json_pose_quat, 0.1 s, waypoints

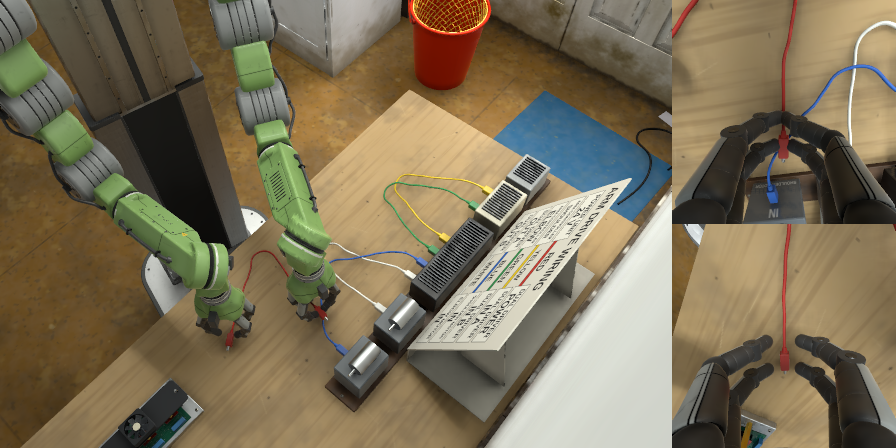R 434 -90 37, 1 -1 -100, 65 76 0, 24, tips 19 -19 147, 18 20 147, -18 20 147, -18 -20 147. L 499 77 51, 2 0 -100, -8 100 0, 0, tips 18 2 146, 18 -7 148, -18 -11 146, -18 11 146. Base. Camera 996 -150 1240, -45 26 -85, 54 84 -3
{"right": {"position": [0.434, -0.090, 0.037], "rotation": [0.005, 0.345, 0.939, -0.003], "gripper": 0.024, "thumb": [0.019, -0.019, 0.147], "index": [0.018, 0.020, 0.147], "middle": [-0.018, 0.020, 0.147], "ring": [-0.018, -0.020, 0.147]}, "left": {"position": [0.499, 0.077, 0.051], "rotation": [0.009, -0.042, 0.999, -0.001], "gripper": 0.000, "thumb": [0.018, 0.002, 0.146], "index": [0.018, -0.007, 0.148], "middle": [-0.018, -0.011, 0.146], "ring": [-0.018, 0.011, 0.146]}, "base": [0.000, 0.000, 0.000]}

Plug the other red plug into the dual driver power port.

{"right": {"position": [0.435, -0.090, 0.013], "rotation": [0.008, 0.344, 0.939, 0.000], "thumb": [0.019, -0.020, 0.147], "index": [0.018, 0.021, 0.147], "middle": [-0.018, 0.021, 0.146], "ring": [-0.018, -0.021, 0.146]}, "left": {"position": [0.500, 0.077, 0.050], "rotation": [0.008, -0.041, 0.999, -0.003], "thumb": [0.018, -0.031, 0.122], "index": [0.018, 0.041, 0.107], "middle": [-0.018, 0.034, 0.111], "ring": [-0.018, -0.034, 0.112]}, "base": [0.000, -0.001, -0.001]}
